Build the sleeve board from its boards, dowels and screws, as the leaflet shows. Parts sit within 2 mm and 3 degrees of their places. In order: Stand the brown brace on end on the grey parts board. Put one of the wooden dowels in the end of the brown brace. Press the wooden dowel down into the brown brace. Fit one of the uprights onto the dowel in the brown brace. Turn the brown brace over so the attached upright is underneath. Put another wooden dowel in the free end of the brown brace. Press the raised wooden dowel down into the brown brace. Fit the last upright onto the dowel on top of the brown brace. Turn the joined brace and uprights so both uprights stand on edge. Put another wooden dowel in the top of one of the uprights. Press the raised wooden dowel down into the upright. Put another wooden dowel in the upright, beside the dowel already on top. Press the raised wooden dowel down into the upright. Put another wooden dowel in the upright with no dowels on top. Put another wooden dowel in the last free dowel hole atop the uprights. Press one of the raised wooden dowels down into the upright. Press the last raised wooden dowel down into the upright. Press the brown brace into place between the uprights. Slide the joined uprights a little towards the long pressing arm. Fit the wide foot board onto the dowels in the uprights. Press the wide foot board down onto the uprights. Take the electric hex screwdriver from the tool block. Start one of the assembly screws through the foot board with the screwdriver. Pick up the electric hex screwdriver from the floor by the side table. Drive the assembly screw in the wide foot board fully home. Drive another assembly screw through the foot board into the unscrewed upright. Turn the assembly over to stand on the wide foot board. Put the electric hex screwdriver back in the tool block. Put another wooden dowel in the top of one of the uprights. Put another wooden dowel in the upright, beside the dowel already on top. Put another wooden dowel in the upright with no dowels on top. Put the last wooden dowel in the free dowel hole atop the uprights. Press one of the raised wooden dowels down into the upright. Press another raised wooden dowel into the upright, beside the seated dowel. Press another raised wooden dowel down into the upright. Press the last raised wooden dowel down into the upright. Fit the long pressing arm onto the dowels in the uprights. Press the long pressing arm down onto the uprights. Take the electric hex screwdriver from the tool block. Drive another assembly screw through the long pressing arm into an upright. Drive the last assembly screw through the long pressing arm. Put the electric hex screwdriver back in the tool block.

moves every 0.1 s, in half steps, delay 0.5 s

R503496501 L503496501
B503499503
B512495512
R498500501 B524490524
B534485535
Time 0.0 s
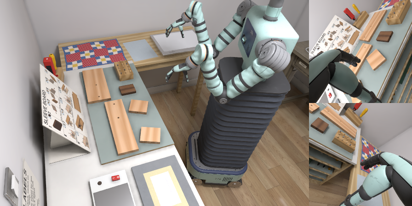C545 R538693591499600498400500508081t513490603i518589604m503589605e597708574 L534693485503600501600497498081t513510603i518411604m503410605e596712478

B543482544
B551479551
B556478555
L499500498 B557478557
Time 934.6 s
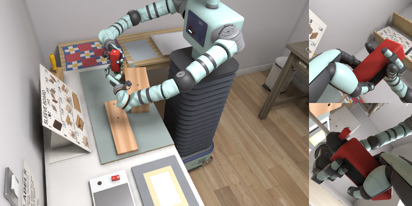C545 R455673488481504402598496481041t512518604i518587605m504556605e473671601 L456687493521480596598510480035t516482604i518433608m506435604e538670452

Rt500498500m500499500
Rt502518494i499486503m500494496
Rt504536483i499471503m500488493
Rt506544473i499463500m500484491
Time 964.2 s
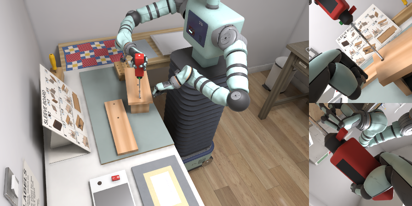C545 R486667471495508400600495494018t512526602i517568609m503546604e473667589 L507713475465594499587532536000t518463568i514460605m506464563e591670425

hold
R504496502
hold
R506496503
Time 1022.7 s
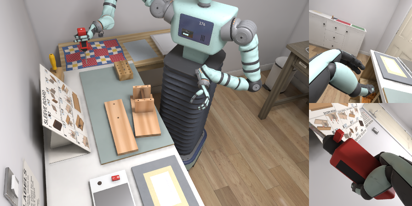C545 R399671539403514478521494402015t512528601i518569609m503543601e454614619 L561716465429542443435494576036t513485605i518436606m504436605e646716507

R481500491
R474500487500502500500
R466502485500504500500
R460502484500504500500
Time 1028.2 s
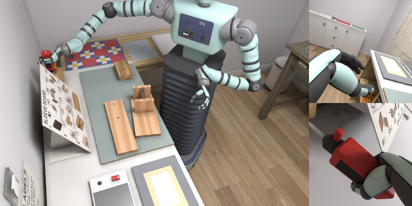C545 R352696521401512492507495400015t513528601i520568609m504543602e438659596 L561716465429542443435494576036t513485605i518436606m504436605e646715507

R503494501500500500500
R503494501t508536480i499478497m501493496
hold
hold
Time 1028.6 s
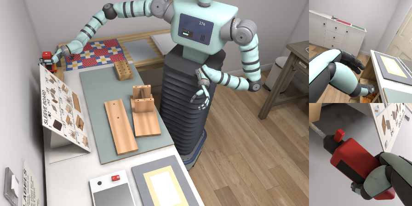C545 R352698521401512492507495400016t513528601i517569609m502543601e439661596 L561716465429542443435494576036t513485605i518436606m504436605e646715507

R504496500
hold
hold
R503496501
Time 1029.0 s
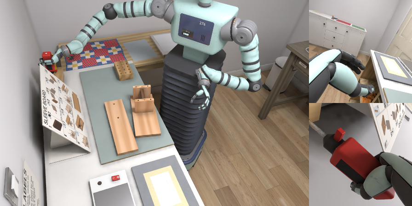C545 R352698521401512492507495400016t514528601i518569609m503543601e439661596 L560716465429542443435494576036t513485605i518436606m504436605e646715507

R504496502
R504498502
R503500501
R503502501
R503504501
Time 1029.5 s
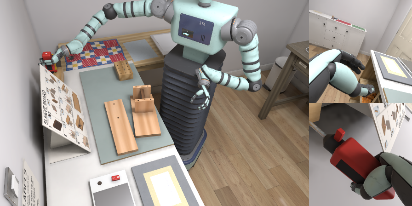C545 R352698521401512492507495400016t514528601i518569609m503543601e439661596 L561716465429542443435494576036t513485605i518436606m504436605e646715507

R503508501
R500496500
R500486500
hold
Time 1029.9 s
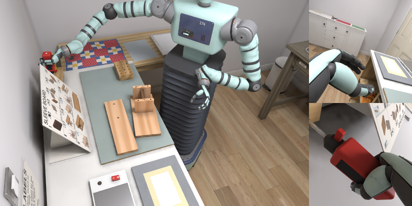C545 R352698521401512492507495400016t513528601i518569609m503543601e439661596 L561716465429542443435494576036t513485605i518436606m504436605e646715507

hold
Rt506536480i499478497
hold
hold
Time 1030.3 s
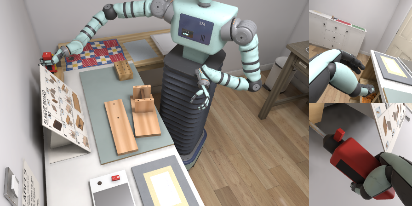C545 R352698521401512492507495400016t514528601i518569609m503543601e439661596 L560716465429542443435494576036t513485605i518436606m504436605e646715507

R504496502
R506494503
hold
hold
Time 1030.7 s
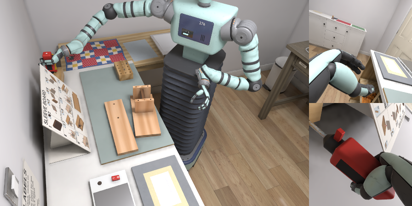C545 R352698521401511492507495400016t514528601i518569609m503543601e439661596 L561716465429542443435494576036t513485605i518436606m504436605e646715507

R505496501
R504498500
R504500500499500498500
R503500501
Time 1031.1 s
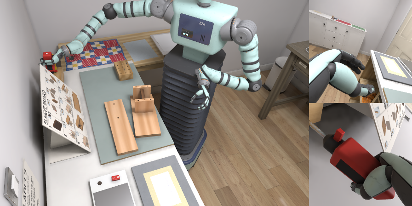C545 R352698522401512492507495400016t514528601i518569609m503542601e439661597 L560716465429542443435494576036t513485605i518436606m504436605e646715507

R503502501
R505502501
R505502501
R505502501
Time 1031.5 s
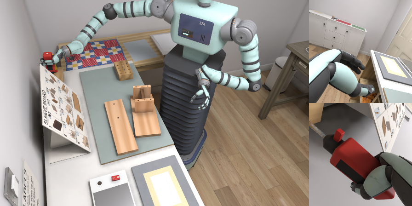C545 R353699522401512492507495400015t513528601i518569609m503542601e439661596 L561716465429542443435494576036t513485605i518436606m504436605e646715507

R503504501
R503504501
R504502500t505536480i500478497m501494497
R504502500
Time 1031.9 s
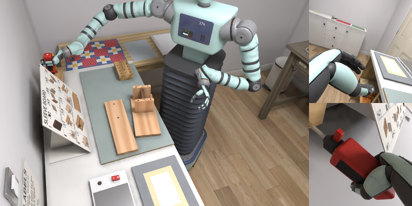C545 R353700522401512492507495400015t513528601i518569609m503542601e439663596 L561716465429542443435494576036t513485605i518436606m504436605e646715507

R505504501
R504504502
R502504503
R502504503
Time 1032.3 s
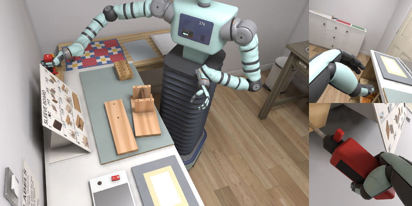C545 R353702521401512492507495400015t513528601i518569609m503543601e439664595 L561716465429542443435494576036t513485605i518436606m504436605e646715507

R504504502
R505504501
R503504501
R503494501
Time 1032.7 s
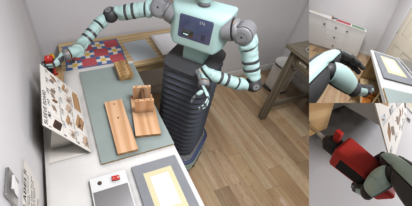C545 R353704521401512492507494400015t512528601i519569609m503543601e439666595 L561716465429542443435494576036t513485605i518436606m504436605e646715507

hold
hold
hold
hold
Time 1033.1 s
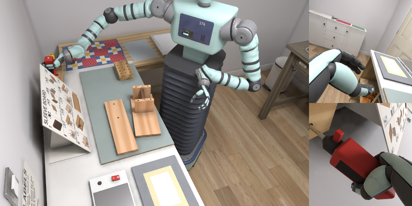C545 R352706521401512492507494400015t512528601i519569609m503543601e440667594 L561716465429542443435494576036t513485605i518436606m504436605e646715507

hold
R504492502
hold
R503494505499500498500
